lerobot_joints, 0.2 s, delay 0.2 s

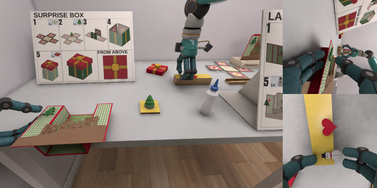R joints 95 61 -117 71 117 -56 -140, 533 -374 39, 0 1 -100, -93 38 1, 43, tips 0 -31 129, 12 30 131, -12 30 131. L joints 19 23 -3 89 92 -64 107, 490 118 46, 36 -89 -26, 10 -24 97, 20, tips 0 19 146, 12 -18 147, -12 -18 147. Torso joints 483. Base. Head -24 34. Camera 189 -36 257, 76 -34 -56, -41 -91 0
{"right_j1.pos": 95.3, "right_j2.pos": 61.5, "right_j3.pos": -117.0, "right_j4.pos": 71.5, "right_j5.pos": 116.9, "right_j6.pos": -55.6, "right_j7.pos": -139.7, "right_grip.pos": 34, "right_thumb_x.pos": 0.0, "right_thumb_y.pos": -31.0, "right_thumb_z.pos": 129.4, "right_index_x.pos": 11.5, "right_index_y.pos": 29.6, "right_index_z.pos": 130.8, "right_middle_x.pos": -11.5, "right_middle_y.pos": 29.5, "right_middle_z.pos": 130.8, "left_j1.pos": 19.5, "left_j2.pos": 22.7, "left_j3.pos": -2.9, "left_j4.pos": 88.9, "left_j5.pos": 91.6, "left_j6.pos": -63.9, "left_j7.pos": 107.5, "left_grip.pos": 16, "left_thumb_x.pos": 0.0, "left_thumb_y.pos": 18.9, "left_thumb_z.pos": 145.7, "left_index_x.pos": 11.5, "left_index_y.pos": -18.0, "left_index_z.pos": 147.1, "left_middle_x.pos": -11.5, "left_middle_y.pos": -18.3, "left_middle_z.pos": 146.9, "t1.pos": 482.9, "forward.pos": 0.0, "left.pos": 0.0, "turn_left.pos": 0.0, "pan.pos": -24.0, "tilt.pos": 34.1}

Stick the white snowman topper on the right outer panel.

{"right_j1.pos": 95.0, "right_j2.pos": 61.4, "right_j3.pos": -117.0, "right_j4.pos": 71.4, "right_j5.pos": 116.8, "right_j6.pos": -55.4, "right_j7.pos": -139.7, "right_grip.pos": 35, "right_thumb_x.pos": 0.0, "right_thumb_y.pos": -31.2, "right_thumb_z.pos": 129.4, "right_index_x.pos": 11.5, "right_index_y.pos": 28.9, "right_index_z.pos": 130.7, "right_middle_x.pos": -11.5, "right_middle_y.pos": 29.7, "right_middle_z.pos": 130.8, "left_j1.pos": 21.8, "left_j2.pos": 21.9, "left_j3.pos": -4.2, "left_j4.pos": 86.6, "left_j5.pos": 91.6, "left_j6.pos": -64.6, "left_j7.pos": 106.8, "left_grip.pos": 16, "left_thumb_x.pos": 0.0, "left_thumb_y.pos": 18.8, "left_thumb_z.pos": 145.8, "left_index_x.pos": 11.5, "left_index_y.pos": -17.9, "left_index_z.pos": 147.1, "left_middle_x.pos": -11.5, "left_middle_y.pos": -18.6, "left_middle_z.pos": 146.5, "t1.pos": 483.0, "forward.pos": -0.2, "left.pos": 0.1, "turn_left.pos": 0.0, "pan.pos": -24.0, "tilt.pos": 34.1}
